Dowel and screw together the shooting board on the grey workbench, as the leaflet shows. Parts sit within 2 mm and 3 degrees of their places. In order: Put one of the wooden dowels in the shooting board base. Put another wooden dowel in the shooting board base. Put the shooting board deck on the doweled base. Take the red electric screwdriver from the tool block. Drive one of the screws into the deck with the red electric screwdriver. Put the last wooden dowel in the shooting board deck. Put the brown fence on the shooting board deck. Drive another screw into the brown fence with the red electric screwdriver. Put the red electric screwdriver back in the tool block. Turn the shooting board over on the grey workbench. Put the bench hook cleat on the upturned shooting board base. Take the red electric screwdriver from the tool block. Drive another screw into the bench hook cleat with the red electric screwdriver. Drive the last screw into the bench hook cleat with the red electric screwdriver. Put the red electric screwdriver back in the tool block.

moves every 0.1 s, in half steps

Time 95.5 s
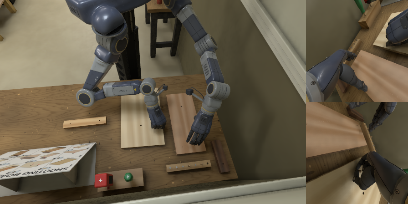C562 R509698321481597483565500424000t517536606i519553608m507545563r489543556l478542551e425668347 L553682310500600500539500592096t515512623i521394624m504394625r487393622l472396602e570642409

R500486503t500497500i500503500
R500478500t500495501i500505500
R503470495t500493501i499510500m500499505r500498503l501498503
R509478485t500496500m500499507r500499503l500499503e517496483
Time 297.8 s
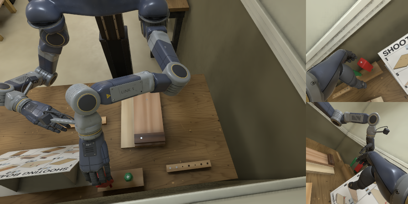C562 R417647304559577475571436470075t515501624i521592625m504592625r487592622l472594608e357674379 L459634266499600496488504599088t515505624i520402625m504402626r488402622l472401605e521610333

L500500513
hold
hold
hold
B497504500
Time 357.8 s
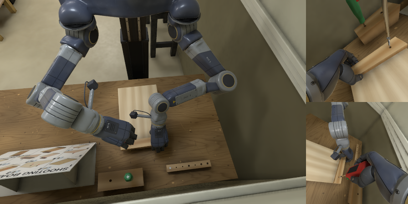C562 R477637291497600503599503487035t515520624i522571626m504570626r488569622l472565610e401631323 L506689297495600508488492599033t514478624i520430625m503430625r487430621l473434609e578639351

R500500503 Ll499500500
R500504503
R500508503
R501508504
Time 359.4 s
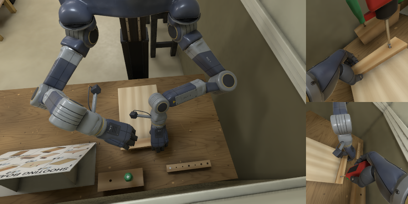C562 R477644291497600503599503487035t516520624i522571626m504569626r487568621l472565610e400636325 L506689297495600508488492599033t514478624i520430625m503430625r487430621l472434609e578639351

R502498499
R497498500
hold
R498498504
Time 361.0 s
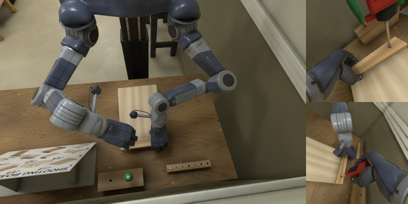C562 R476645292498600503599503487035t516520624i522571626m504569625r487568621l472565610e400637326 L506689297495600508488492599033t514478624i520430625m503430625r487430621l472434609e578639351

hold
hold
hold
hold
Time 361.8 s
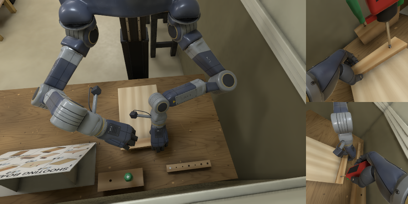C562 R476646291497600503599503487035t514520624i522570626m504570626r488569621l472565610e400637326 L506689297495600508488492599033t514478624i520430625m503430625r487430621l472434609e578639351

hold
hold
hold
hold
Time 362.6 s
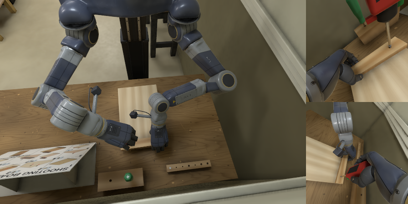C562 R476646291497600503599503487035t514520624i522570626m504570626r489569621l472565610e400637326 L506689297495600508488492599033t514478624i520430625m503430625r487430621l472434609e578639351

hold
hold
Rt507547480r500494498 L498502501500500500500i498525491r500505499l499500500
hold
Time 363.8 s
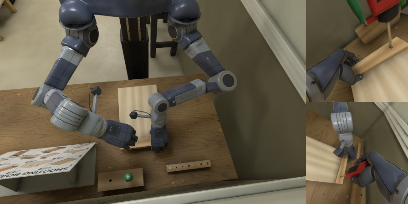C562 R476646291497600503599503487035t515520624i522570626m504570625r488569621l472565610e400637326 L506689297496600508488492599033t515478624i524430625m505430625r486430622l471434609e578639351

hold
hold
hold
hold
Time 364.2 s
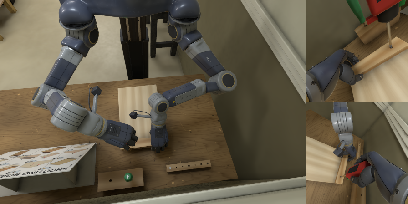C562 R476646291497600503599503487035t515520624i522570626m504570625r488569621l472565610e400637326 L506689297496600508488492599033t515478624i523430625m505430625r486430622l472434609e578639351

Li497526491r501507498
hold
hold
hold
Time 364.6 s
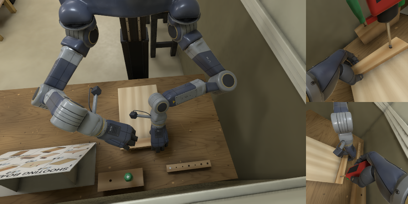C562 R476646291497600503599503487035t515520624i522570626m504570625r488569621l472565610e400637326 L506689297496600508488492599033t515478624i522430625m505430625r486430622l472434609e578639351

hold
hold
hold
hold
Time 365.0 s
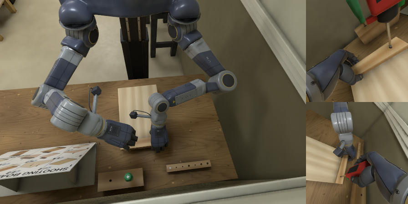C562 R476646291497600503599503487035t515520624i522570626m504570625r488569621l472565610e400637326 L506689297496600508488492599033t515478624i522430625m505430625r486430622l472434609e578639351

Rt507547479i498473490r500495499
hold
hold
hold
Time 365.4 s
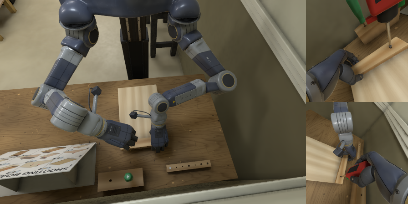C562 R476646291497600503599503487035t517520624i520571626m504570625r488569621l472565610e400637326 L506689297496600508488492599033t515478624i522430625m505430625r486430622l472434609e578639351

hold
hold
hold
hold
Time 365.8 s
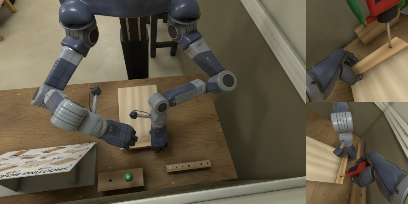C562 R476646291497600503599503487035t517520624i520571626m504570625r488569621l472565610e400637326 L506689297496600508488492599033t515478624i522430625m505430625r486430622l472434609e578639351

hold
hold
Rt504546480r500495499
hold
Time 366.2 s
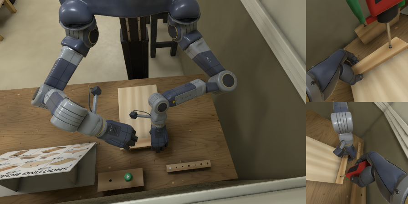C562 R476646291497600503599503487035t517520624i520571626m504570625r488569621l472565610e400637326 L506689297496600508488492599033t515478624i522430625m505430625r486430622l472434609e578639351

hold
hold
hold
hold
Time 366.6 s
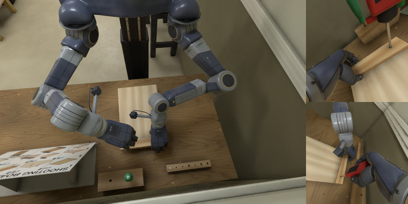C562 R476646291497600503599503487035t516520624i520571626m504570625r488569621l472565610e400637326 L506689297496600508488492599033t515478624i522430625m505430625r486430622l472434609e578639351

hold
hold
hold
Lt504455480m499514495r502508498
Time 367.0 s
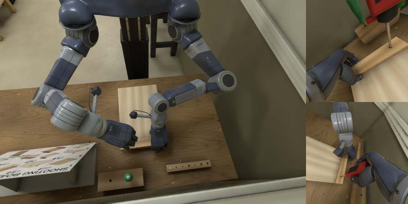C562 R476646291497600503599503487035t516520624i520571626m504570625r488569621l472565610e400637326 L506689297496600508488492599033t515478624i522430625m505430625r486430622l472434609e578639351

hold
hold
hold
hold
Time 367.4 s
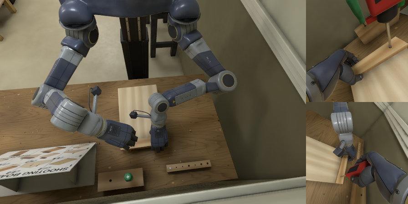C562 R476646291497600503599503487035t516520624i520571626m504570625r488569621l472565610e400637326 L506689297496600508488492599033t515478624i522430625m503430625r488430622l472434609e578639351

Rt503546480
hold
hold
hold
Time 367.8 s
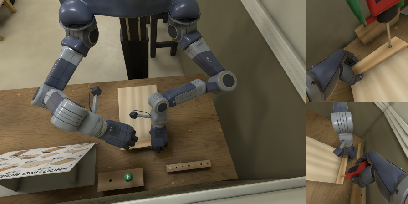C562 R476646291497600503599503487035t515520624i520571626m504570626r487569621l472565610e400637326 L506689297496600508488492599033t515478624i521430625m503430625r488430622l472434609e578639351

hold
hold
Li499527490r501507498l499500500
hold
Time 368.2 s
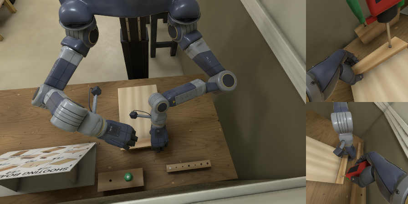C562 R476646291497600503599503487035t515520624i520571626m504570626r487569621l472565610e400637326 L506689297496600508488492599033t515478624i522430625m503430625r488430622l472435609e578639351

hold
L500504500500502500500
L499504498500504500500
hold
hold
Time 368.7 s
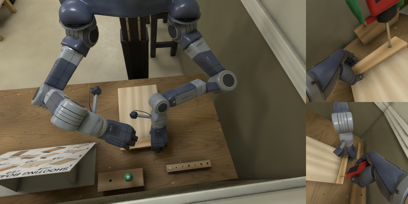C562 R476646291497600503599503487035t515520624i520571626m504570626r487569621l472565610e400637326 L506689297496600508489492599033t515478624i522430625m503430625r488431622l471434609e578639351

hold
R498506501 Lm501514496r500506498l501500500
R500512503
R500516503
R500520503
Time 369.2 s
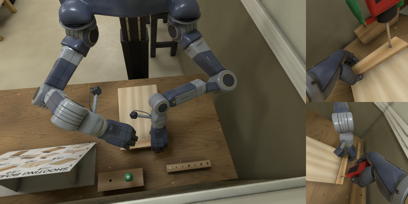C562 R477646292498600502599503487035t514520624i520571626m504570625r487569621l472565610e400638326 L506689297496600508489492599033t515478624i522430625m504430625r488430622l472434609e578639351

R498522501501502502500
hold
R498524501503504500500
hold
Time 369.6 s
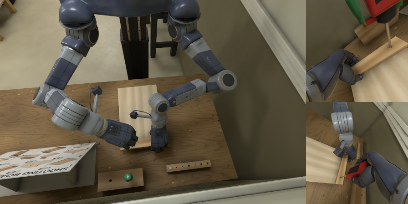C562 R477647292498600502599502486035t512520624i520570625m504570625r487570621l472565610e399638326 L506689297496600507490492599033t515478624i523430625m504430625r488430621l472434609e578639351

hold
R496524501
hold
R498524501
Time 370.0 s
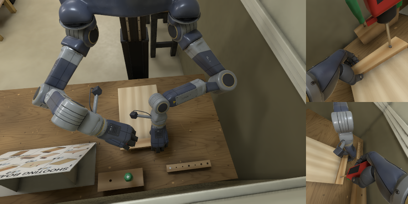C562 R477647292498600502599502486035t510520624i520569625m504570625r487571622l472565610e399638327 L506689297496600508490492599033t515478624i523430625m504430625r488430621l472434609e578639351

R498524501501504502500
Rr500494499
hold
R498522504504502502500
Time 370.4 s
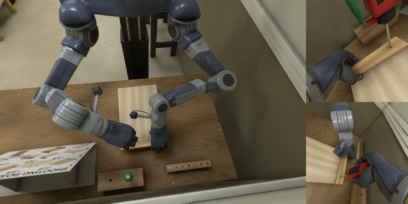C562 R477647291498600502599502485035t508520623i520569625m504571625r487572622l472565610e399639327 L506689297496600508490492599033t515478624i523430625m504430625r488430621l472434609e578639351

R498522504
R497524503
R497524503501504502500
hold
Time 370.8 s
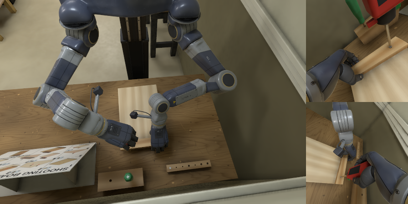C562 R477648292498600502599502484035t507520623i520569625m504571625r487573622l472565610e399639327 L506689297496600508490492599033t515478624i523430625m504430625r488430621l472434609e578639351

Lm501514495l499500500
R498524501504502502500
hold
hold
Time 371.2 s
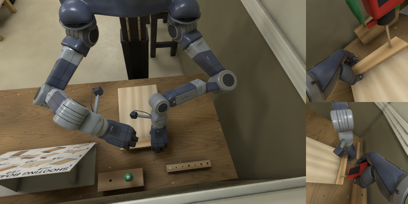C562 R477648292498600502599502484035t506520623i520568625m504571625r487574622l472565610e399639327 L506689297496600508490492599033t515478624i523430625m505430625r488430621l472434609e578639351

R497524503
hold
R497524503
hold
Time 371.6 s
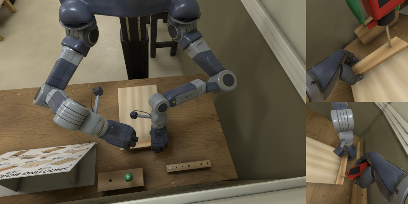C562 R477648292498600502599502484035t505520623i520568625m504571625r487574622l472565610e399640327 L506689297496600508490492599033t515478624i523430625m505430625r488430621l472434609e578639351

R497524503503504503500
hold
R497524503r501492498
Ri500478492r501492498
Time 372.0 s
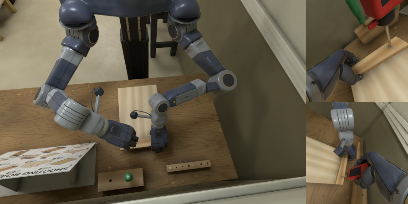C562 R477649292498600502599502484034t499519622i520565624m505570625r488576622l472565610e399640327 L506689297496600508490492599033t515478624i523430625m505430625r488430621l472434609e578639351

R500498500500500500500 L500500500
Rt519547482r500493498
hold
Rt511548481i499476491m500485495r500495499
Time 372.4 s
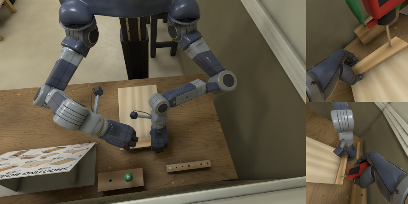C562 R477648291498600502599502484035t507519623i521568625m505570625r488573621l472565610e399640327 L506689297496600508490492599033t515479624i523430625m505430625r488430621l472434609e578639351

hold
Rt509547481i499475491
hold
Rt509547481
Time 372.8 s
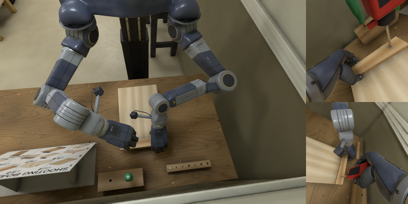C562 R477648291498600502599502484035t505519623i520568625m505571625r487574622l472565610e399640327 L506689296496600508490492599033t515479624i523430625m505430625r488430621l472434609e578639351

Li497527490r501506499l501500500
Rt509546482
hold
Lt504456482i500525491m500513496
Lt502478494i500513497m500506498r500503499
Lt500501500i501500500m501500500r500499500
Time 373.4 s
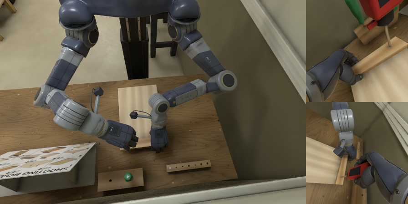C562 R477648291499600502599502484034t501520622i520567625m505571626r487575622l472565610e399640327 L506689296496600508490492599033t515479624i520430625m504430625r488430622l472434609e578639351

Rt511546483 Lt500502500i500498500m500498500r500498500l500498500
Lt500502500i500497500m500497500r500497500l500496500
Lt500502500i499496500m500496500r500496500l500495500
Rt510546483 Lt500508499i500492500m500492500r500492500l500487500
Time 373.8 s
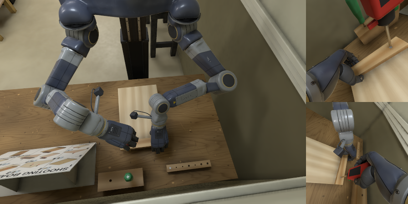C562 R477648291499600502599502484034t501520622i520567625m505571626r487575622l472565610e399640327 L506689296496600508490492599040t515482625i520427625m504427625r488427622l473431609e578639351

Lt500515499i500485500m500485500r500486500l500481500
Lt500511500i501489500m500489500
Lt500505500
Lt500499500
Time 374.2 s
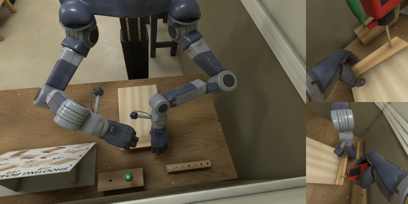C562 R477648291499600502599502484034t499520622i520566625m505571626r487576622l472565610e399640327 L506689296496600508490492599066t515495624i521414625m504414625r488414622l472412609e578639351

R498490501
R500476500 L498496501
R502462499 L498492501
R501454502 L500488503
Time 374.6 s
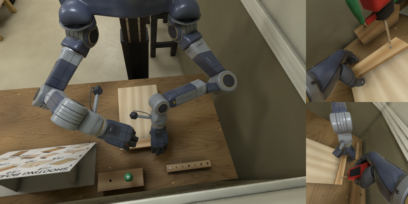C562 R477644291499600502599502484034t499520622i520566625m505571626r487576622l472565610e400637326 L506689296496600508490492599064t515493624i521414625m505414625r488414622l473412609e578639351

R507454499498504501500 L500484503
R519456492497512500500 L501478502
R537468485496520501500 L501474502
R552488481496530501500e527474483 L500472500
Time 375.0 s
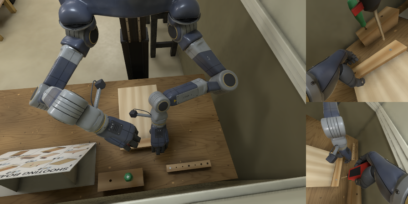C562 R480637289498600501597502478034t498520622i520566625m505571626r487576622l472565610e404631322 L506685296496600508490492599064t515493624i521414625m505414625r488414622l473412609e578637350

R562502477496534501500e533480483 L501466504
R562506475496534501500e540484482 L503462513
R562508475496536501500e544484484 L507468528497498500500
R563506476494536502500 L510478546496498498500
